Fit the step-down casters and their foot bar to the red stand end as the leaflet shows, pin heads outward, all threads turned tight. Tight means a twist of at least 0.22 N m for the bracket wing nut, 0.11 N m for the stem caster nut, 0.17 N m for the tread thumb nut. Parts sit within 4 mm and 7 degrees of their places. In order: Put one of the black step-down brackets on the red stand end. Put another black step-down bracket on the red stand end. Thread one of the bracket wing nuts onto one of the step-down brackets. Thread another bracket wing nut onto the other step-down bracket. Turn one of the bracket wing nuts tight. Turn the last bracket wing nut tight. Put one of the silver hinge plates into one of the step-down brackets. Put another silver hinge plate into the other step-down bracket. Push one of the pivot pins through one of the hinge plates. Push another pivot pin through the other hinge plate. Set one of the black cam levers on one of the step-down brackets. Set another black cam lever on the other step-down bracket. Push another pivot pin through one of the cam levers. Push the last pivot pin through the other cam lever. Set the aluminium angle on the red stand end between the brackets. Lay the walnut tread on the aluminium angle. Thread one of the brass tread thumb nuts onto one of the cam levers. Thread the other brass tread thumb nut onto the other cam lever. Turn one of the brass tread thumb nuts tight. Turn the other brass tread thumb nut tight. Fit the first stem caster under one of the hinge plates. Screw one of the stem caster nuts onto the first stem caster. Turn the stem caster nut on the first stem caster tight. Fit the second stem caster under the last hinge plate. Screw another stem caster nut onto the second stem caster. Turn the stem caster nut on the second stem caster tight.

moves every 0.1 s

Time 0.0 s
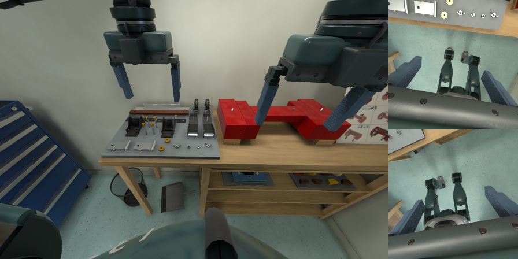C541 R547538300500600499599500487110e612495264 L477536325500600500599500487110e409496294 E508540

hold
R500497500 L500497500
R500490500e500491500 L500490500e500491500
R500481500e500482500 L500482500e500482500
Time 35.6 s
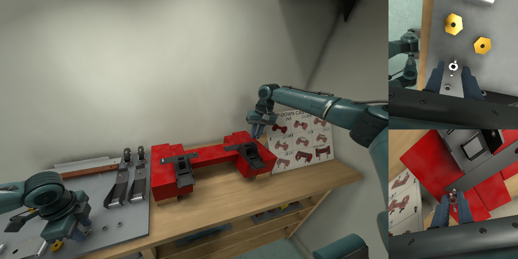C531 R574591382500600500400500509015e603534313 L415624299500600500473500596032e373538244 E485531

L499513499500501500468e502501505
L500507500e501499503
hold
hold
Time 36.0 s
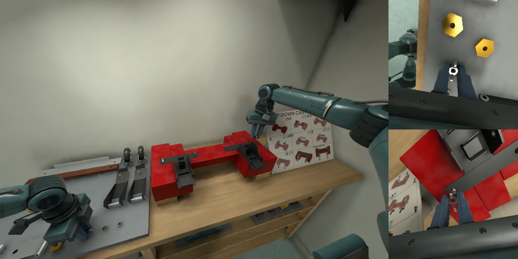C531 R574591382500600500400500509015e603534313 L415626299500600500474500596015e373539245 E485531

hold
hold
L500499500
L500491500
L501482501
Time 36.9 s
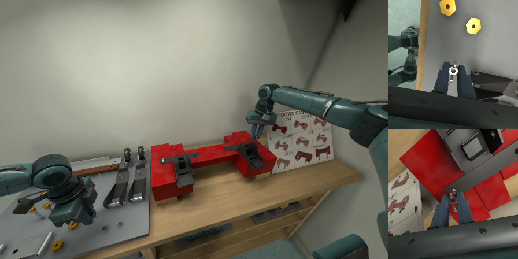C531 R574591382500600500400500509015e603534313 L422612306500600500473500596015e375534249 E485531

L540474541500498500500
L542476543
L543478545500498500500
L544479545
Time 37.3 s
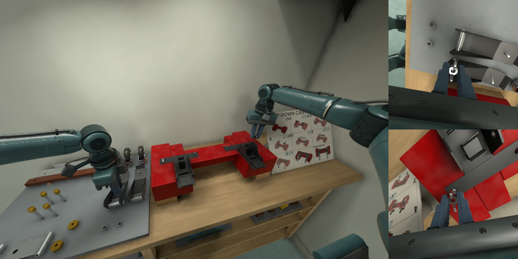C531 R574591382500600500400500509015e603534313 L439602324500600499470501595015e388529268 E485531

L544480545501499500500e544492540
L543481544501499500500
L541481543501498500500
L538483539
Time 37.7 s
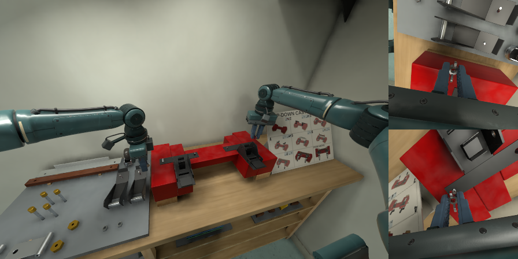C531 R574591382500600500400500509015e603535313 L457594342500600499468501595015e407527284 E485531

L532485533501499500500
L525487526
L517491518
L511494512
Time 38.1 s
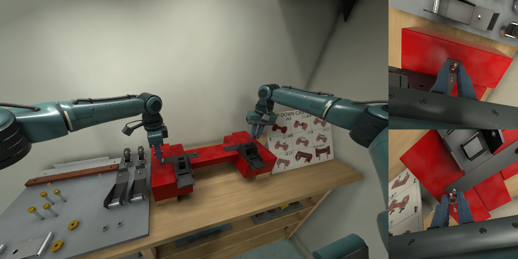C531 R574591382500600500400500509015e603535313 L467589352500600500468500595015e421528291 E485531

L505497506
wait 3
L500500500
B501500500
B503500500
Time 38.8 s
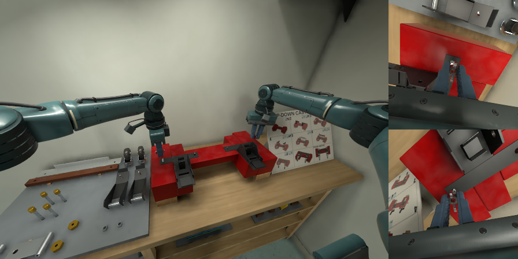C531 R574591382500600500400500509015e603535313 L468589353500600500468500595015e424528292 E485531

B504500501
hold
hold
hold
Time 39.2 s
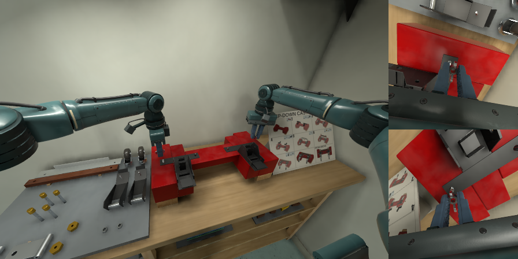C531 R574591382500600500400500509015e603535312 L468589353500600500468500595015e424528292 E485531

hold
hold
R501508500 L503507499
R501515500 L506514498
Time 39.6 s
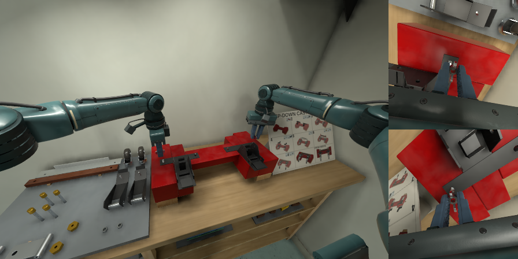C531 R574592382500600500400500509015e603535313 L468590353500600500468500595015e424529292 E485531

R502519500 L506519498
R501517501500500499500 L505517499
R501513500 L503513499
R500508500 L501508499
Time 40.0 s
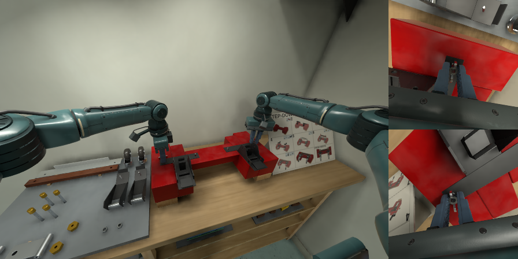C531 R575599382501600500400501508015e603538313 L470596352500600500468500595015e424532293 E485531

hold
hold
hold
hold
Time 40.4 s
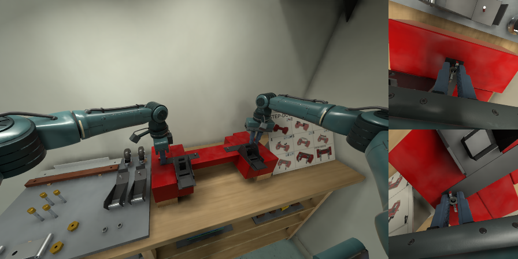C531 R575599382501600500400501508015e603538313 L470597352500600500468500595015e424532293 E485531

R501501500500525501500 L501501500500524499500
R501501500500550501500e499498500 L501501500499547499500e499504501
R501501500499562501500 L501501500499558500500
R501501500499563501500 L501501500500559500500
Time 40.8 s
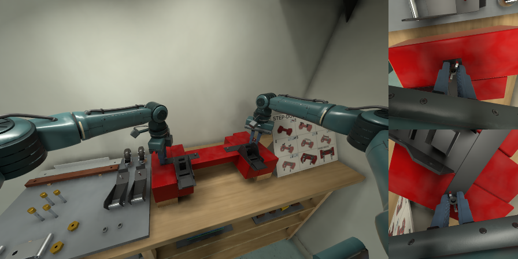C531 R575600382500600500420500560015e603537313 L470597352500600500520500598015e424534293 E485531

R501501500499563501500e500498500 L501501500500560500500e499503500
R501501500500564500500 L501501500499560500500
R501501500500564500500 L501501500499559500500
R501501500500564501500e500498499 L501501500499559500500e498505500
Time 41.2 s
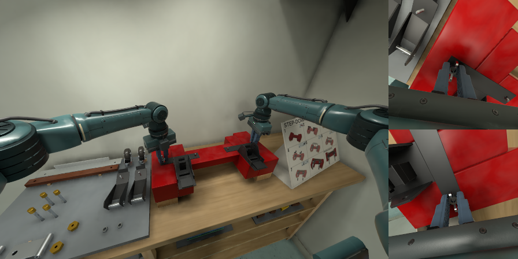C531 R575599383501600500497500600015e603537313 L470597352500600500586500550015e424535293 E485531

R501501500500563501500 L501501500499560500500
R501501499500563501500 L501501500499559500500e500502500
R500501500500563501500 L502501500499559499500
R500501500500563501500 L502501500500559499500
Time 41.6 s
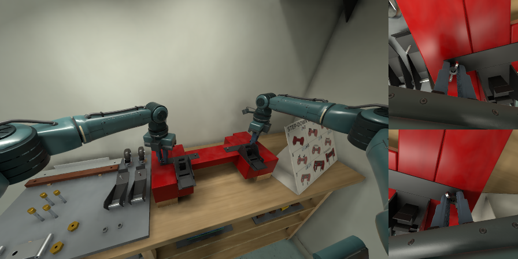C531 R575600382501600500576499565014e603536313 L470598352500600500595500469015e423537293 E485531

R500501500500563501500e499497500 L502501500500560499500e499503501
R500501500500564501500 L502501500499560500500
R500501500500564501500 L502501500499560500500
R500501501499563501500e498498501 L502501500499560500500e500504500
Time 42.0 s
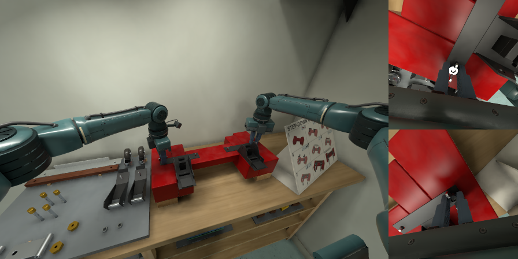C531 R575599382501600501598499480014e603536313 L470597352500600500540500408015e423538293 E485531

R500501501499563501500 L502501500500559499500
R501501500500563501500 L502501500500559499500e499501500
R501501500500563501500 L502501500499560500500
R501501500500563501500e500496499 L502501500499560500500
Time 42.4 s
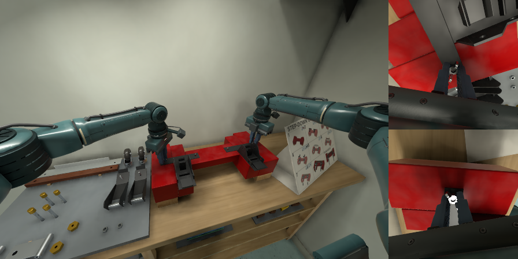C531 R575600382501600500546500411014e602535313 L470598352500600501457501410015e423539293 E485531

R501501500500563501500 L502501500499559500500
R501501500500563501500 L502501500499559499500e500502500
R501501500500563501500 L502501500500560500500
R501501500499559501500 L501501500500560500500
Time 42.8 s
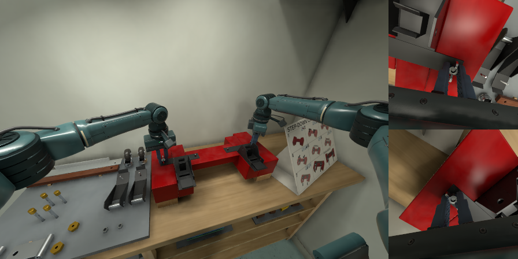C531 R575601383500600501459501409014e602534313 L470599352500600500404500471015e423541293 E485531

R501501499499539500500 L501501500499560500500e501501500
Re499499500 L501501500499555500500
R501501499500503500500 L501501500500536500500
L501501500500515499500
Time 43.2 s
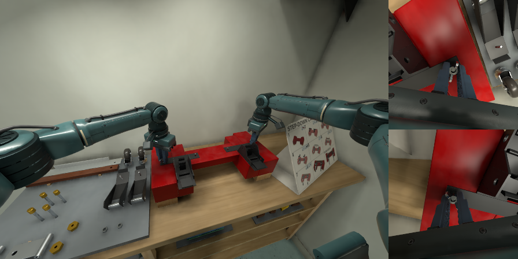C531 R575600383501600500431501428014e602533313 L470598352500600501409500542015e423540293 E485531

hold
hold
R501501499500475500531 L501500500500475500530
R501500499500450499500 L501499500500450500500
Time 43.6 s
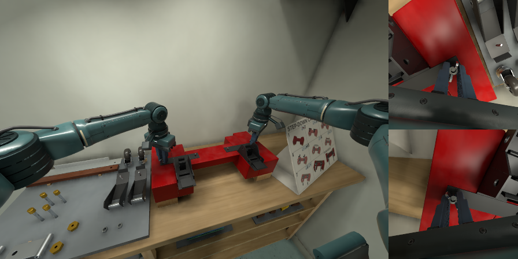C531 R575600382500600500439500421018e602534313 L470598352500600500406500534015e423540293 E485531

R500499500500438499500e500500500 L501499500500437500500e501498499
R499499500500438499500 L500499500501437500500
R499499501500438499500 L500500500501437500500
R500500500500438500500e500502500 L500500500500437500500e500497500
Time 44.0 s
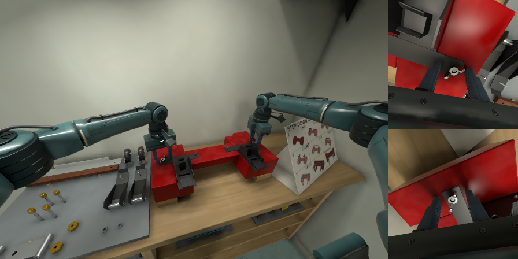C531 R575600382501600500523500403045e602535313 L470598352500600501415501448045e423540293 E485531

R501500500500438500500 L500500500500437500500
R500500500501438500500 L500499500500438500500
R500500500501438499500e500501500 L500500500500438500500e500497500
R500500500500439499500 L499500500500438500500
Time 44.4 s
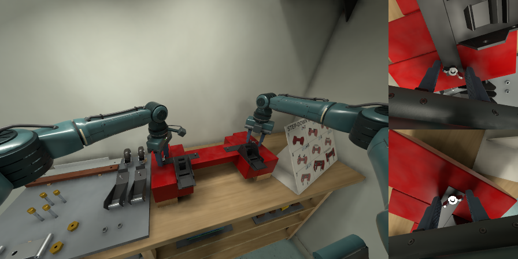C531 R575600382500600500590500456045e602535313 L470597352501600500487500401045e423539293 E485531

R500500500500439499500 L500500500501438500500
R500501500500438499500e500502500 L500500500500437500500e501496500
R500500500500438499500 L500501500500437500500
R500499500501438500500 L500500500500437500460
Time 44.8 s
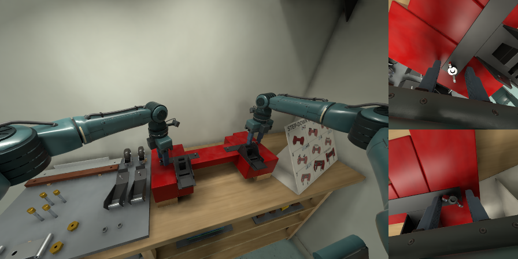C531 R575599382501600500591499541045e602536313 L470597352501600500569500428045e423537293 E485531

R500500500500438500500e501501500 L500500500500438500460e502497500
R500500500500438499460 L500500500500445500460
R500500500501438499460 L500500500500487500464
R500501500501446499460e501501500 L500501500500532500500e499501499
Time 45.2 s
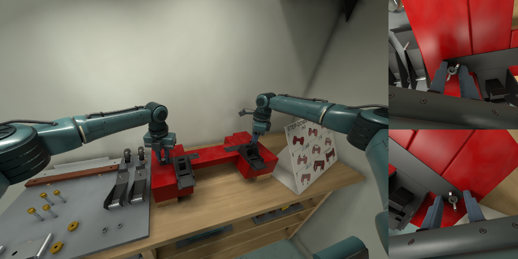C531 R575600382501600500526500597033e603537313 L470598352500600500598500483018e423537293 E485531

R500500500500487500467 L500500500500557500500
R500500500500532500500 L501500500500563500500
R500500500499558501500e499498500 L501500500499564500500e500502500
R500500500499563501500 L501500500499564500500
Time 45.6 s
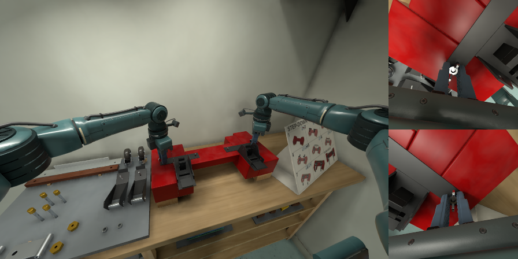C531 R575600383501600500546500589015e603537313 L470598352500600500552500415015e423538293 E485531

R500500500499563501500 L502500500500563500500
R500500500500563500500e500497500 L502500500500563499500e499503499
R500500500500563501500 L502500500499563499500
R500500500500563501500 L502500500499562500500
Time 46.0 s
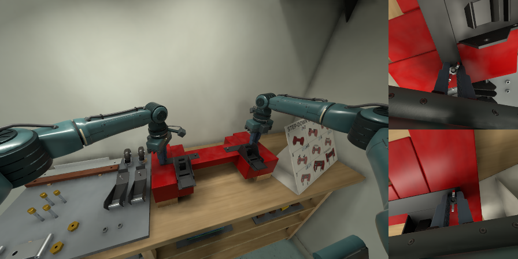C531 R575600383501600500598499519015e602536313 L470598352500600500466500406015e423539293 E485531

R500501500500563501500e500498500 L502500500500562500500e500501499
R500501500500563501500 L502500500500563499500
R500500500500563501500 L502500500500563499500
R500500500499563501500e499497500 L502500500499563500500e500501499
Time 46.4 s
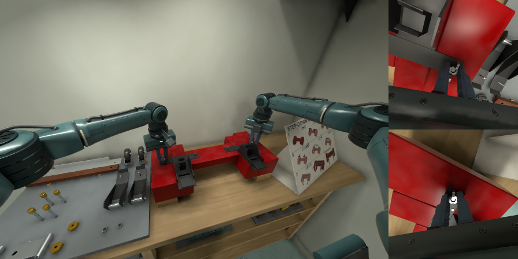C531 R575600383501600500576499435014e602535313 L470598352500600500405500467015e423540293 E485531

R500500500500563501500 L502500500500563500500
R500500500500563501500 L502500500500559500500
R500500500500563501500e500497499 L502500500500538499500
R500501500500563501500 L502500500499516499500
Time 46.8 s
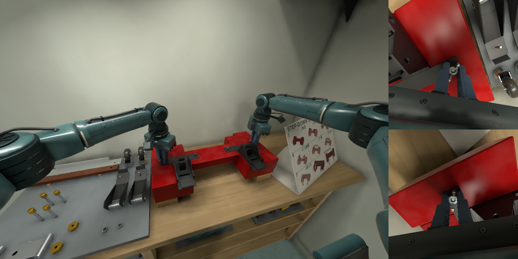C531 R575600383501600500496500400014e602534313 L470598352500600501409500541015e422541293 E485531

R500501500500563501500
R500501500500559501500e499497501 L502500500500500500500
R500500500499539501500
hold
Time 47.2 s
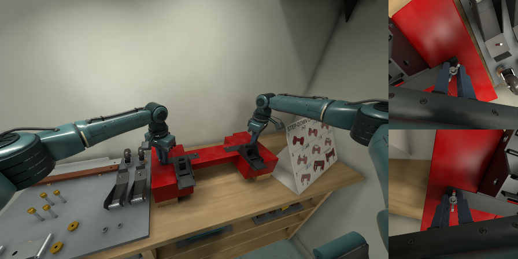C531 R575600383500600500428500431014e602533313 L470598352500600500410500544015e423541293 E485531

R501500499500503500500
hold
hold
R500500500500475500531 L501500500501475500531e500497500
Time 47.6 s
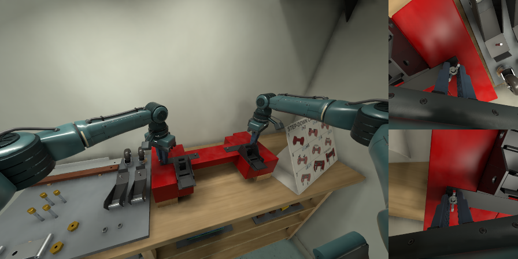C531 R575600382500600500426500433014e602533313 L470598352500600500410500544015e423541293 E485531

R500500500500450499500 L501500500501450500500
R501500500500438499500 L501500500500438500500
R501500500500437499500e501501500 L500500500500437499500e501497499
R501500500500437499500 L500500500501437500500
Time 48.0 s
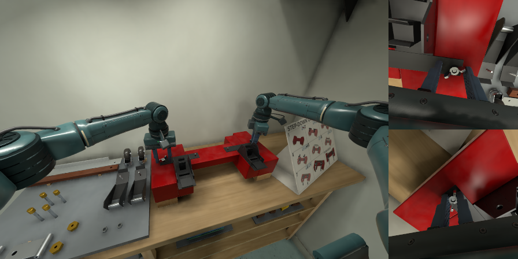C531 R575600382501600500495500400017e602534313 L470598352501600500405501468045e423540293 E485531

R500500500501437499500 L499499500501437500500
R500501500500438500500e501501499 L500500500500438500500e501498499
R500500500500437500500 L500500500500437500500
R500500500500437499500 L500500500500437500500
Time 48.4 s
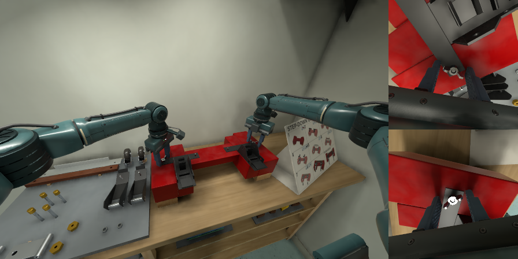C531 R575600383500600500575500434045e602535313 L470598352500600500466500406046e423539293 E485531

R500500500501438499500e501501500 L500500500500438500500e500498499
R499500500500438499500 L500500500500438500500
R500500500500437500500 L500500500501437500500e500495500
R500501499500437499500 L500500499500437500500
